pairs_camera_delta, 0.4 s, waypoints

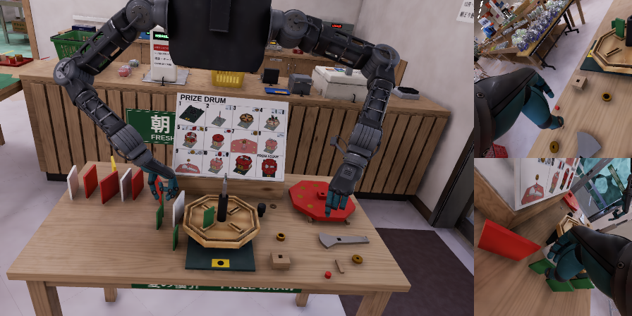R -248 126 1074, -6 96 29, 97 -1 23, 20, tips 15 29 124, 24 64 125, 6 64 125, -10 40 66. L 277 146 943, -10 87 47, 53 -36 77, 30, tips 15 -16 124, 15 -77 125, 7 -43 74, -10 -41 66. Base. Camera 1516, 10 -88 -47

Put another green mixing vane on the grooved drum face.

R: position x=-1 y=+9 z=+5 grip=-1 thumb thumb_x=+0 thumb_y=+0 thumb_z=+0 index index_x=+0 index_y=+0 index_z=+0 middle middle_x=+0 middle_y=+1 middle_z=+0 ring ring_x=+0 ring_y=+1 ring_z=-1 | L: position x=+0 y=+0 z=+0 grip=-1 thumb thumb_x=+0 thumb_y=+0 thumb_z=+0 index index_x=+0 index_y=+0 index_z=+0 middle middle_x=+0 middle_y=+0 middle_z=+0 ring ring_x=+0 ring_y=+0 ring_z=+0
